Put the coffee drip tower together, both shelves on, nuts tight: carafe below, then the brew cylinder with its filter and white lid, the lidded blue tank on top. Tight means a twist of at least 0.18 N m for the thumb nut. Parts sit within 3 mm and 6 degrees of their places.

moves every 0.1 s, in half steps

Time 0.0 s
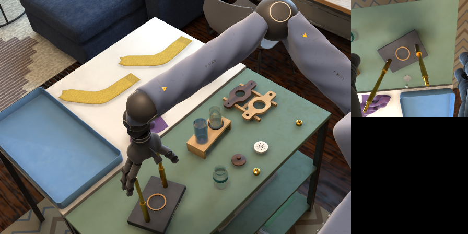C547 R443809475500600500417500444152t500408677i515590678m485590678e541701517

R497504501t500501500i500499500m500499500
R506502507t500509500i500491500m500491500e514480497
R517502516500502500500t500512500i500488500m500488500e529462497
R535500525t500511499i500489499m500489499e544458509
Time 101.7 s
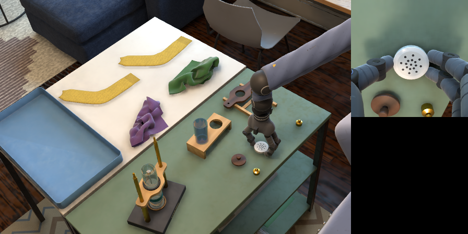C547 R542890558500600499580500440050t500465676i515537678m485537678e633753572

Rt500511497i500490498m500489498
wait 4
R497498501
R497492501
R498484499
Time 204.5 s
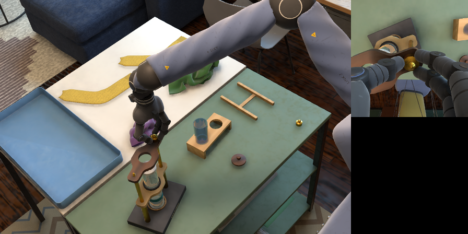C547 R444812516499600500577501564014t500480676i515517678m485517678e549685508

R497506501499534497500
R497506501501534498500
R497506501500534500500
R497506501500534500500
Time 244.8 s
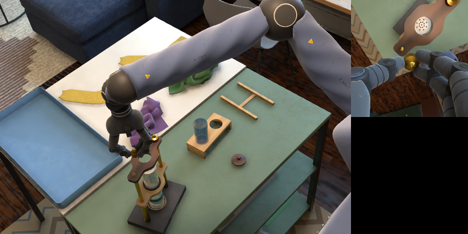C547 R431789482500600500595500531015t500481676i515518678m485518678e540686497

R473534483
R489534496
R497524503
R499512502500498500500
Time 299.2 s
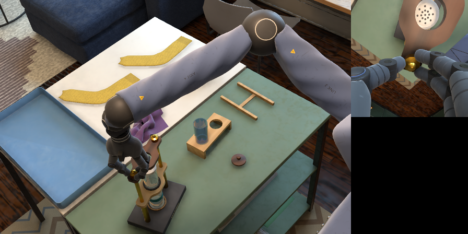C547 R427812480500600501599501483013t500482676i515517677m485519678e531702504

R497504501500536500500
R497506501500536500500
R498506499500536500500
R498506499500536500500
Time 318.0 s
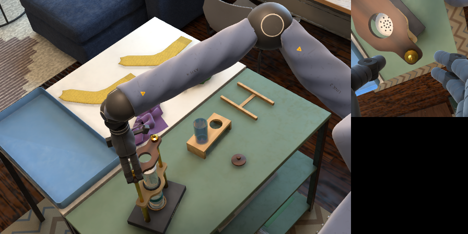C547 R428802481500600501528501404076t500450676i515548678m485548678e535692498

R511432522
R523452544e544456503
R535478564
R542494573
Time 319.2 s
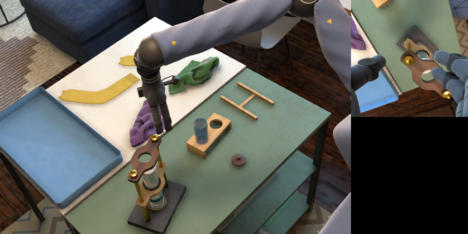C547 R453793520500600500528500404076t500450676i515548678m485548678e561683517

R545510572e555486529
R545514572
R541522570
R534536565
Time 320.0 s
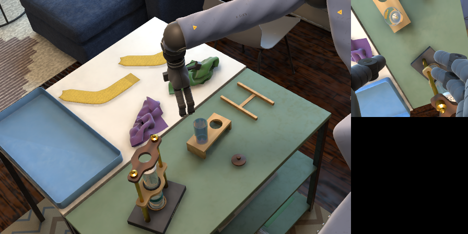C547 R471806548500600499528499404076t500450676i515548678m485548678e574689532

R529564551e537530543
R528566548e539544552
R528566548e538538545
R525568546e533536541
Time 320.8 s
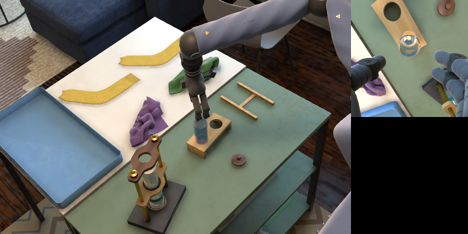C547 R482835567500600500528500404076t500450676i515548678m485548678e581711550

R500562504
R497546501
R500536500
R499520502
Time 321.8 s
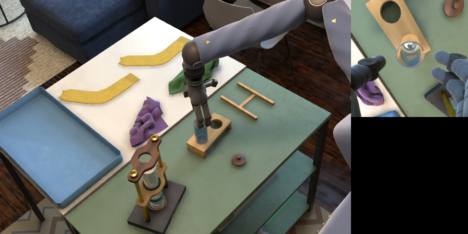C547 R483846567500600500528500404076t500450676i515548678m485548678e581718553

hold
hold
R496504500
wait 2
R497512501
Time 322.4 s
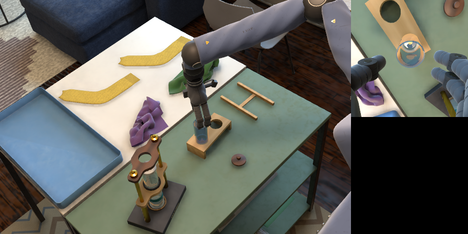C547 R482846567500600500528500404076t500450676i515548678m485548678e580718553

R499522502
R499532502
R499540502500498500500e514520514
R498548499e517536522
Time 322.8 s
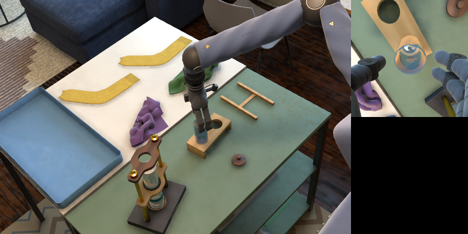C547 R483853567500600500529500404076t500450676i515548678m485548678e580722554

R498552499e513536520
R497546501
R497538501
R495528502
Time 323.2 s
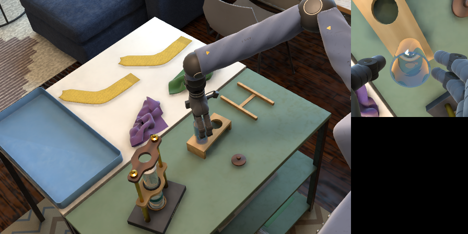C547 R483862567500600500529500404076t500450676i515548678m485548678e580730557

R496522500
R497514501
hold
hold
hold
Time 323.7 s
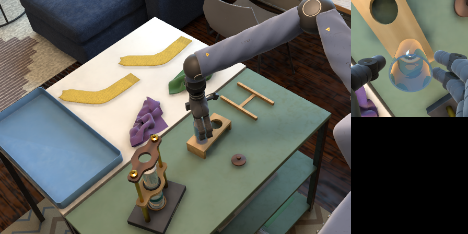C547 R483863567500600500529500404076t500450676i515548678m485548678e579732558

Rt500508500i500492500m500492500
Rt500512500i500488500m500488500
Rt500512500i500488500m500488500
Rt500512500i500488500m500488500
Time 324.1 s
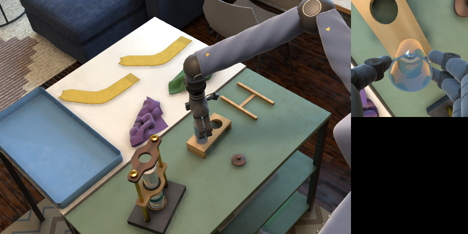C547 R483863567500600500529500404053t500461677i515537678m485537678e579732558

Rt500503500i500498500m500498500
Rt500507498i500496499m500495499
Rt500513496i500491498m500491498
Rt500515495i500489497m500488497
Rt500514496
Rt500515496i500487497m500486497
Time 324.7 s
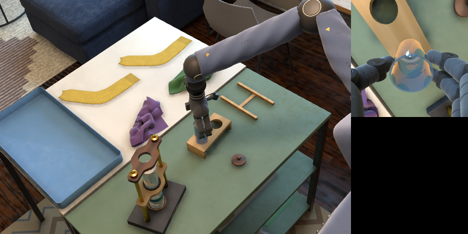C547 R483863567500600500529500404048t500465676i515535678m485536678e579732558

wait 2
R497500501
R499496502
R499492502
R497490501
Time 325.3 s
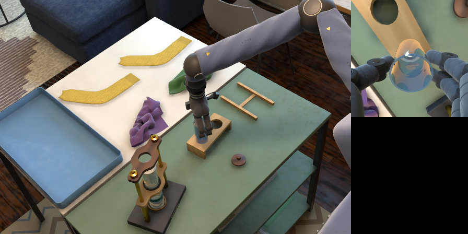C547 R483862567500600500529500404048t500465676i515535678m485536678e580731557

R496486500
R496480500
R497474501
R497468501
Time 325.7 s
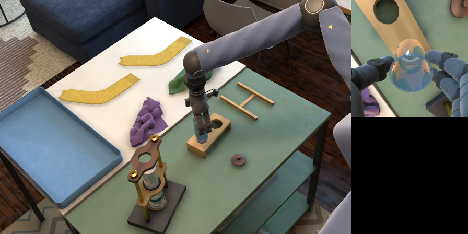C547 R483858567500600500529500404048t500465676i515535678m485536678e581728557

R496464500
R496462500
R496464500e514462491
R497466501
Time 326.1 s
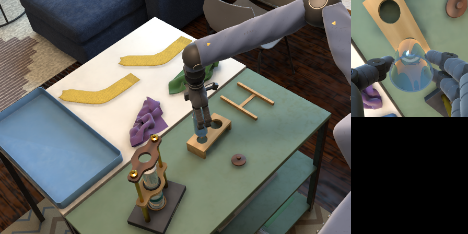C547 R483849567500600500529500404048t500465676i515535678m485536678e582723555

R497472501
R497480501
R497490503
hold
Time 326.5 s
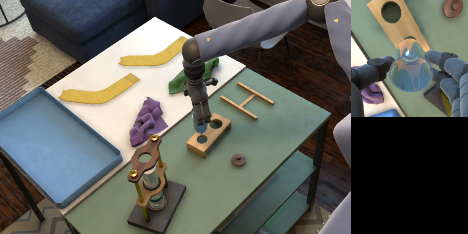C547 R483844567500600500529500404048t500465676i515535678m485536678e583720555

hold
hold
R496488499
R494474498
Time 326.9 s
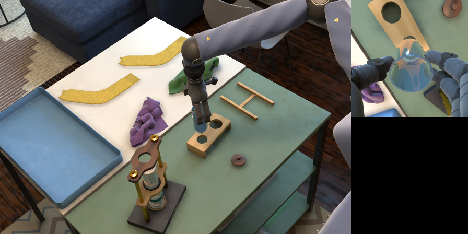C547 R483842567500600500529500404048t500465676i515535678m485536678e583719554

R493456495
R492444493
R490434492e515446478
R490428494
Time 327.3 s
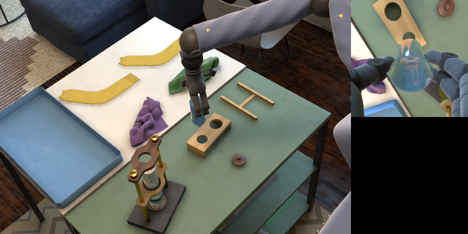C547 R482829565500600500529500404048t500465676i515535678m485536678e584712551

R490426494
R489426496
R490426494
R490428492499498497500
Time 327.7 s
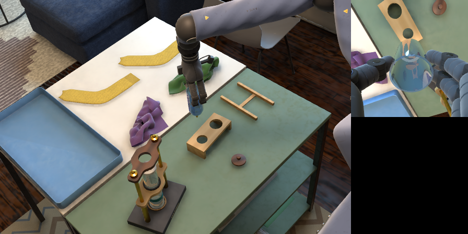C547 R480812564500600500529500404048t500465676i515535678m485536678e584704547

R490426494e512446470
R488426491e511446468
R483426484e509448467
R475432475e501450464
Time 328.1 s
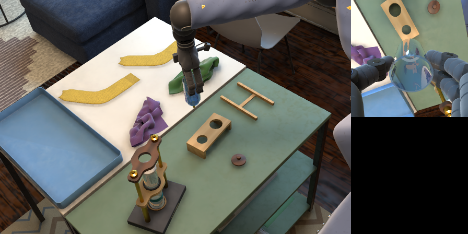C547 R478795561500600500530500405048t500465676i515535678m485536678e583695540

R470436467e497436449
R470444458e496436445
R467450452e495450453
R465454452
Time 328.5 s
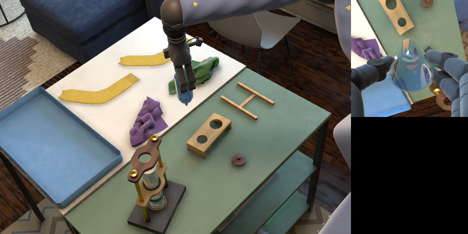C547 R472783551500600500530500405048t500465676i515535678m485536678e578685530

R464456451
R462456450500500500500e493456452
R461460448e491448441
R458464442e487458445
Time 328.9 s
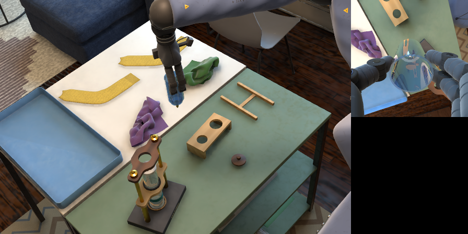C547 R465773540500600500530500405048t500465676i515535678m485536678e572678520

R455474441e485474457
R453482440e484482465
R451492439e482486469
R453500440e479490472
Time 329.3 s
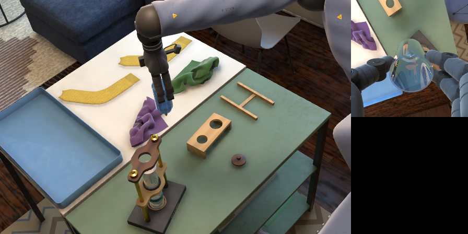C547 R455769526500600500530500405048t500465676i515535678m485536678e565676511

R452506438e479494472
R451504435
R451504433
R449504432
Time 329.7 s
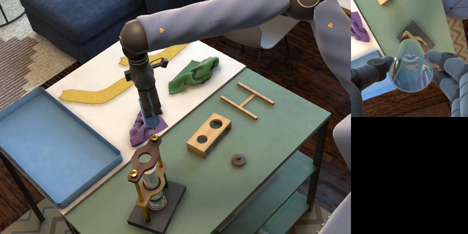C547 R445770512500600500530500405048t500465676i515535678m485536678e556677505

R452506438
R452512442
R460532449
R470550462
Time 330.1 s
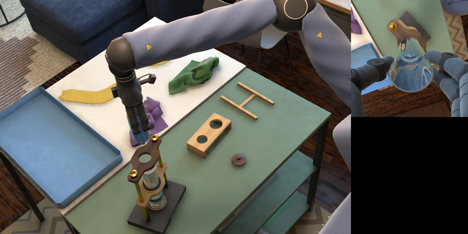C547 R437774499501600500530500405048t500465676i515535678m485536678e547680499

R484556481
R494552498e509508521
R499542504
R499530502
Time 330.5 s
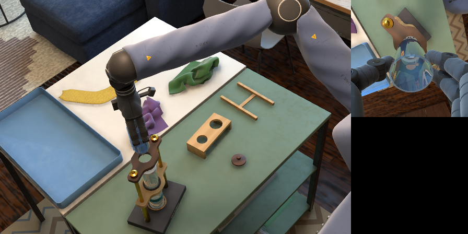C547 R435784498501600500530500405048t500465676i515535678m485536678e545684502

R498518499
hold
hold
hold
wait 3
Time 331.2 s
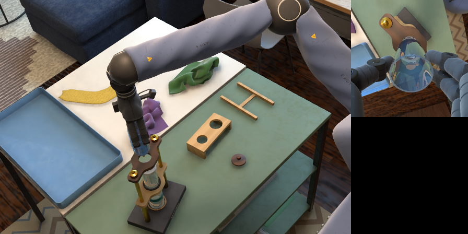C547 R435785498500600500530500405048t500465676i515535678m485536678e545685503

R499502504
hold
Rt500514497
hold
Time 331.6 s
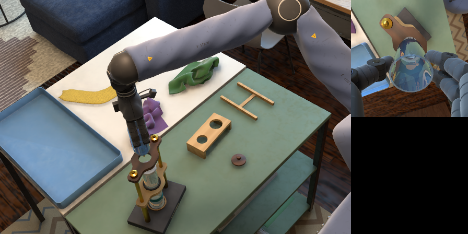C547 R436785498500600500530500405048t500464676i515535678m485535678e545685503

hold
R497506501
R497510501
R497512503
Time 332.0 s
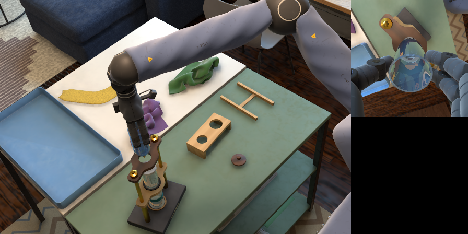C547 R436786498500600500530500405048t500464676i515535678m485535678e545686504

R499514504
R499514504
R499514504
R497516501
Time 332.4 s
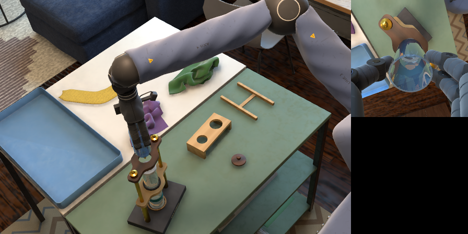C547 R436789498500600500530500405048t500464676i515535678m485535678e545687505

R497516501
R495514502
R497514503
R497514501
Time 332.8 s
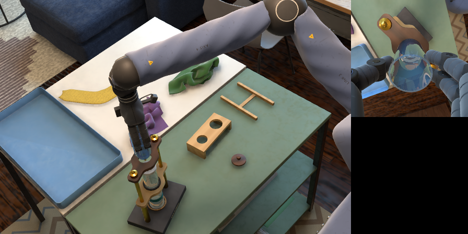C547 R436791498500600500530500405048t500464676i515535678m485535678e544688506

R497514501
R497514501
R497514501
R497512501
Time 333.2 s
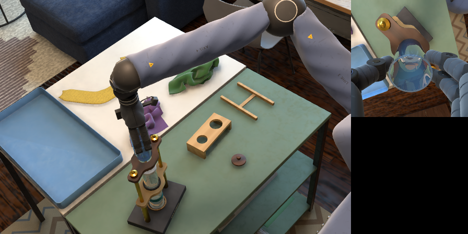C547 R436794498500600500530500405048t500464676i515535678m485535678e544690507

R497512501
R497510501
R497510501
R497510501
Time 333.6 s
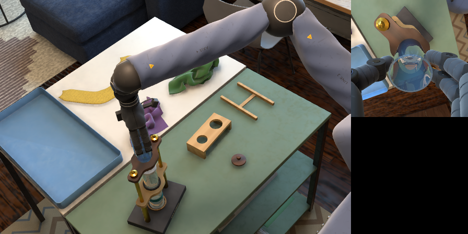C547 R436796498500600500530500405048t500464676i515535678m485535678e544691508

R497510503
R497510503
R497508503
R497508501
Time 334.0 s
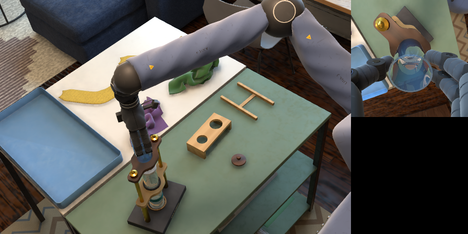C547 R436797498500600500530500405048t500464676i515535678m485535678e543691509

R497508501
R497508503
hold
R499506504
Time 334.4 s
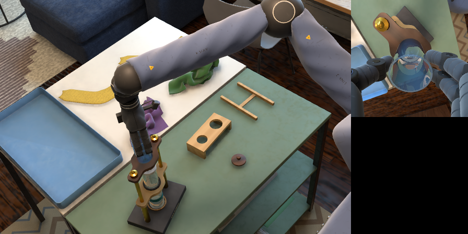C547 R436798498500600500530500405048t500464676i515535678m485535678e543692509

R499506502
hold
R497504501
R497506501
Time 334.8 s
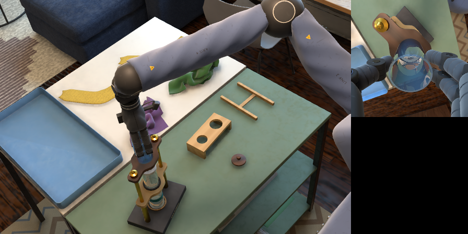C547 R436798498500600500530500405048t500464676i515534678m485535678e543692509

R497506501
R497506501
hold
R497502501
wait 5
R495504502t500514497i500490498m500489497
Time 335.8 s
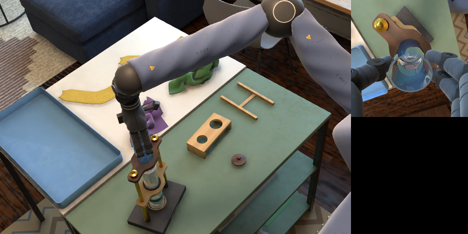C547 R436798498500600500530500405048t500464676i515534677m485535678e543692510

Rt500506499i500495499m500495499
R497504501t500499500i500501500m500501500
Rt500498500i500502500m500502500
Rt500497500i500503500m500503500
Rt500497500i500504500m500504500
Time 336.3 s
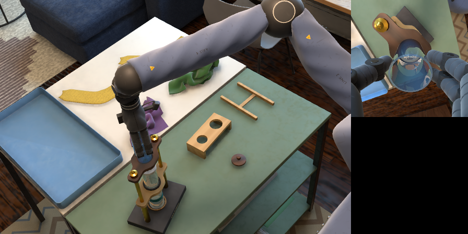C547 R436799498500600500530500405054t500461676i515537678m485538678e543692509

Rt500491500i500508500m500508500
Rt500493500i500508500
hold
Rt500498500
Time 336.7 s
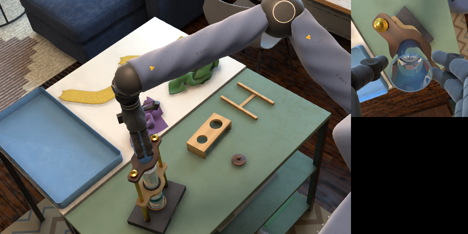C547 R436799498500600500530500405069t500453676i515545678m485545678e543692509

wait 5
R497502501
R496498500
R496492500
R497488501
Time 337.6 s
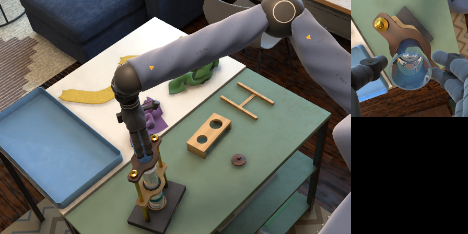C547 R436797498500600500530500405069t500453676i515545678m485545678e543692509

R497480501
R497470501
R497462503
R497456503
